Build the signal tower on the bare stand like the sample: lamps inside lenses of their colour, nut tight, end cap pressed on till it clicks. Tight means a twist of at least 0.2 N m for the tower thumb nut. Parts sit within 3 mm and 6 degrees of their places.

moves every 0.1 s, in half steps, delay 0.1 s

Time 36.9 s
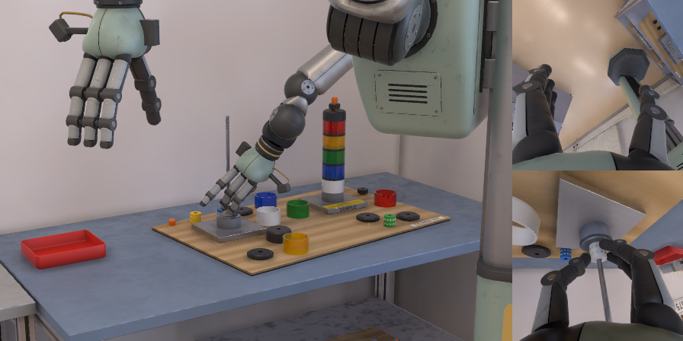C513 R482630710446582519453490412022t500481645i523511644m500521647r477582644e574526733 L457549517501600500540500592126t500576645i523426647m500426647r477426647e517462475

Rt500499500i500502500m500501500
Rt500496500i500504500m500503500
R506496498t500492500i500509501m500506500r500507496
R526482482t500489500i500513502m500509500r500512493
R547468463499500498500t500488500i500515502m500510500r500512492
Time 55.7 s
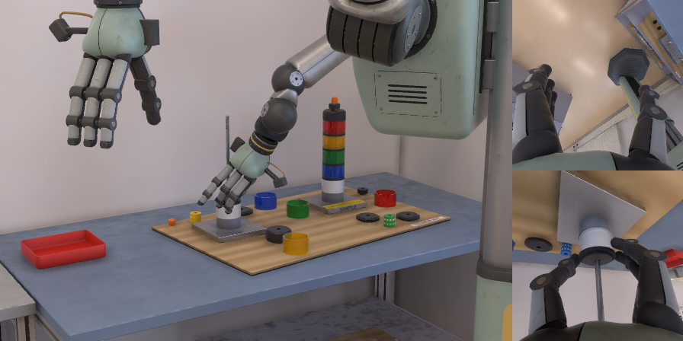C513 R481627710452585523453497412050t500465645i523528646m500533647r477578645e570526732 L457549517500600500540500592126t500576645i523426647m500426647r477426647e517462475

hold
R502502499t500508499i500495499m500494499
Rt500503500i500498500m500498500
R502502499t500499500i500501500m500501500
hold
Rt500499500i500501500m500501500
Rt500499500i500501500m500501500
Rt500497500i500503500m500503500
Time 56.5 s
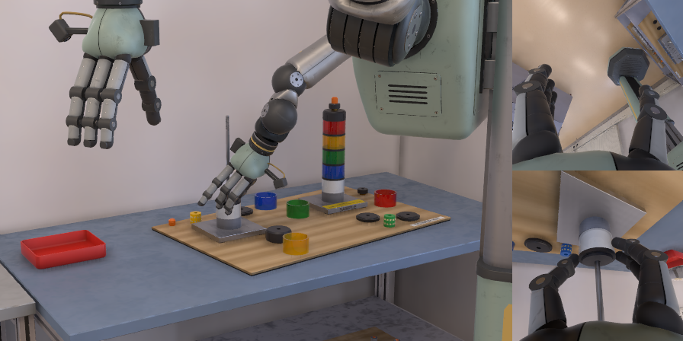C513 R481628710452585523453497412054t500463645i523529646m500534647r477578645e569526732 L457549517501600500540500592126t500576645i523426647m500426647r477426647e517462475

R506496498t500493500i500510500m500507500r500508496
R530480489t500491500i500512500m500508500r500514492
R554462484500498500500t500494500m500505500r500514492
R554464500498482501500t500498500r500513491
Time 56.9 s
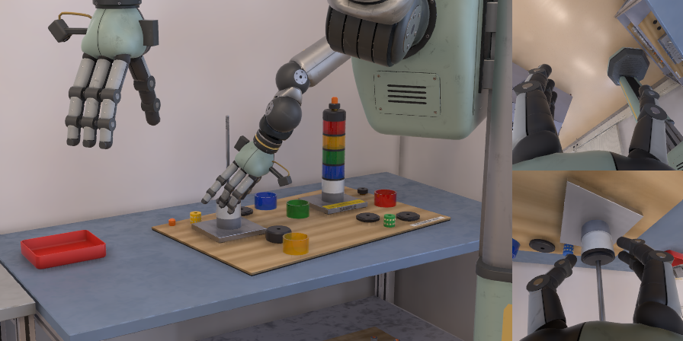C513 R485625708452585523453497412066t500457645i523538646m500541647r477587641e572526733 L457549517501600500540500592126t500576645i523426647m500426647r477426647e517462475

R542478521498466501500t500502500i500497500m500498500r500513490
R525490534498458501500t500506500i500493500m500494500r500510492
R512496538496456501500t500509500i500489500m500491500
R503500539496456501500t500512500i500488500m500489500
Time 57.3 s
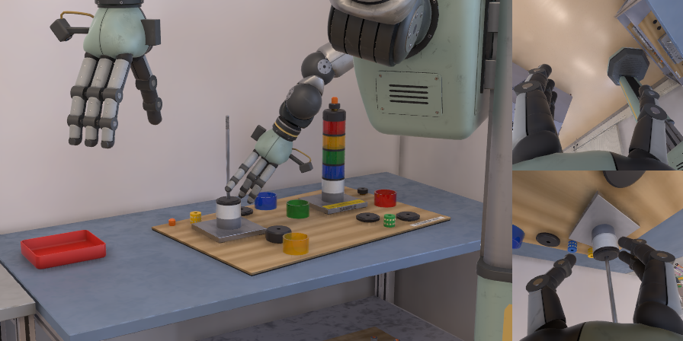C513 R493621713448585509476496403063t500458645i523537646m500539647r477601631e589523734 L457549517500600500540500592126t500576645i523426647m500426647r477426647e517462475

R500502535498458501500t500512500i500495500m500489500
R498500534498458501500t500505500i500495500m500495500
R495500531498458501500t500505500m500496500e488494502
R491500532498456501500e478492503
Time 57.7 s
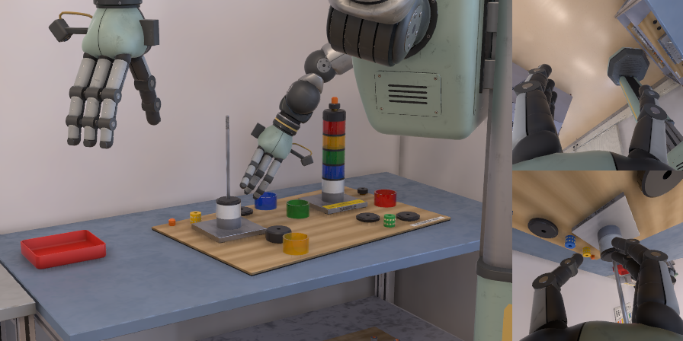C513 R492622720448585491508494400043t500468645i523529646m500529647r477602629e595522733 L457549517501600500540500592126t500576645i523426647m500426647r477426647e517462475

R488502529498456501500t500506498i500496499m500495499r500497503e465492502
R483502528498456499500t500501500i500500501m500499500r500501500
R480500525498458499500t500501500i500500501
R478502523498458499500i500501500
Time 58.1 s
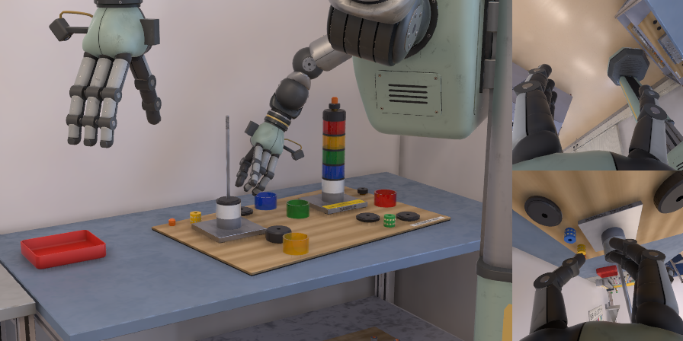C513 R489622726454585473540493409036t500472645i523526647m500526646r477602630e588521734 L457549517500600500540500592126t500576645i523426647m500426647r477426647e517462475

R477500522498458499500
R475500520498458499500
R473502521499458498500
R471502521499458498500
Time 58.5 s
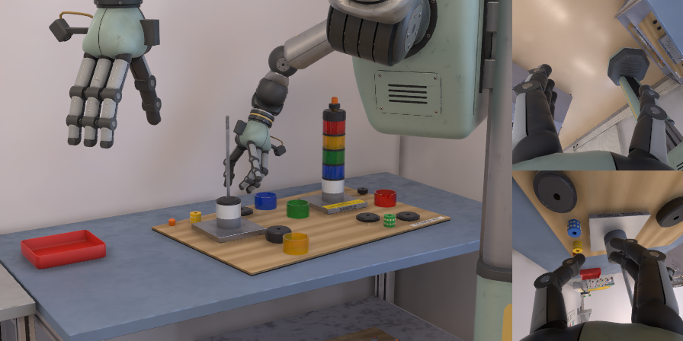C513 R484623731465584459566491426037t500471645i523526646m500526647r477601630e572520733 L457549517500600500540500592126t500576645i523426647m500426647r477426647e517462475

R469504522499458498500
R472512519499462498500
R476516516500468500500
R486512508500482500500
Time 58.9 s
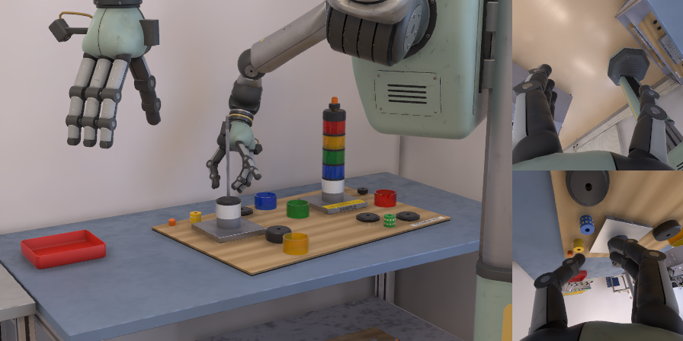C513 R478625735480584450585489449037t500471645i523527646m500526647r477601630e549522726 L457549517500600500540500592126t500576645i523426647m500426647r477426647e517462475

hold
hold
hold
hold
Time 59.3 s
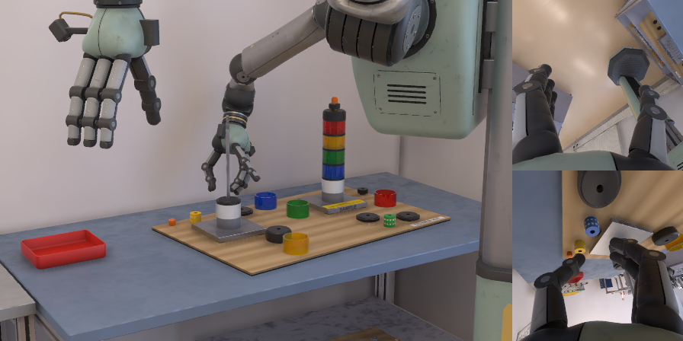C513 R476626736483584449588489453037t500471645i523527646m500526647r477601630e542525722 L457549517500600500540500592126t500576645i523426647m500426647r477426647e518462475

hold
R500520500
R500540500t500502500i500499500m500498500
R502550499t500505500i500496500m500496500
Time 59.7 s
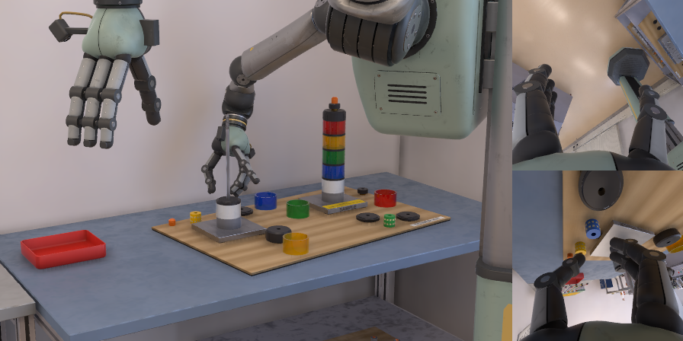C513 R476629736483584449588489453037t500471645i523527646m500526647r477601630e542527722 L457549517501600500540500592126t500576645i523426647m500426647r477426647e518462475

R502546499
R504538499t500501500i500499500m500499500
R501526498t500505499i500497500m500496499r500499500
R502512499t500503500m500497500r500501499
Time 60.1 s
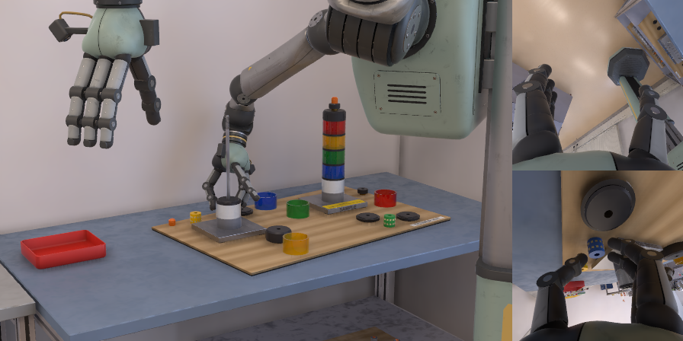C513 R476638736483584449587489453030t500475645i523524646m500523647r477601630e538536718 L457549517501600500540500592126t500576645i523426647m500426647r477426647e518462475

R502504499t500505500i500496500m500495500r500502498
Rt500504500i500496500m500496500
Rt500504500i500496500m500495500
Rt500499500i500496500m500501500
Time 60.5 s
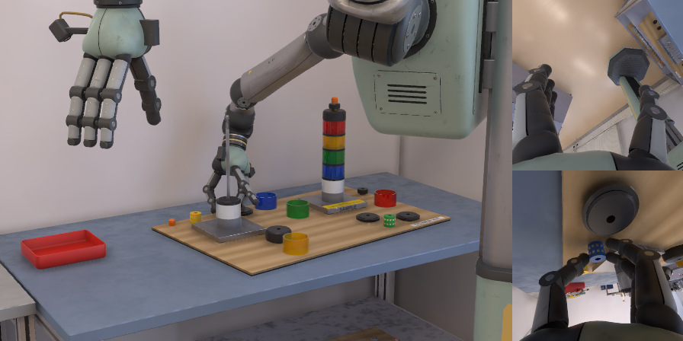C513 R476640736483584449587489453023t500479645i523520646m500520647r477600632e538538717 L457549517501600500540500592126t500576645i523426647m500426647r477426647e518462475

Rt500502499i500501500m500498499
Rt500505498i500499499m500495498r500501499
Rt500509498i500497499m500492498r500497502
Rt500509498i500495499r500494505
Ri500496499m500492498r500494505
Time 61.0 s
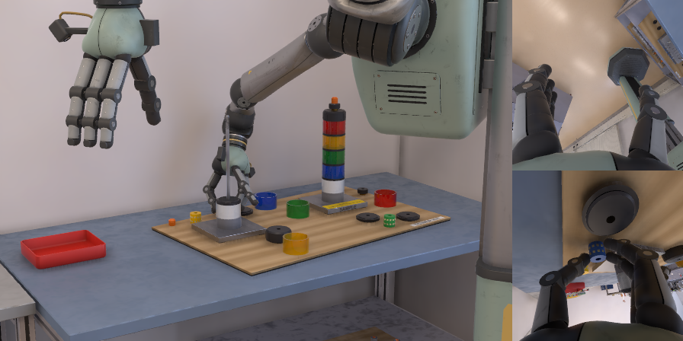C513 R476640736483584449587489453022t500481644i523517645m500520647r477597634e538538717 L457549517501600500540500592126t500576645i523426647m500426647r477426647e518462475

Ri500497499m500490497r500495503
Rm500489497r500496503
hold
Ri500499500r500495503
Rt500507497r500498501
hold
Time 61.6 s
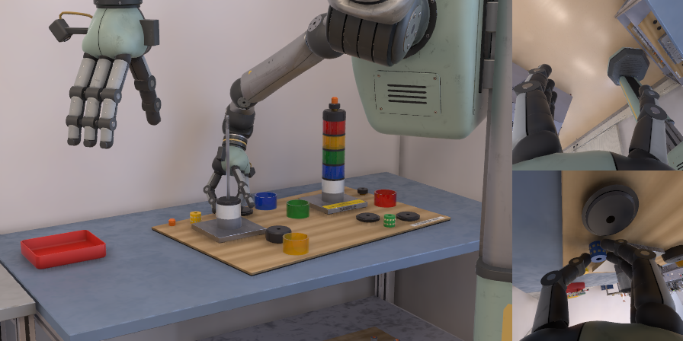C513 R476640736483584449587489453021t500481645i523513644m500520647r477589640e538538717 L457549517501600500540500592126t500576645i523426647m500426647r477426647e518462475

Rr500498501
hold
R505482496t500507498r500496502
R507454496
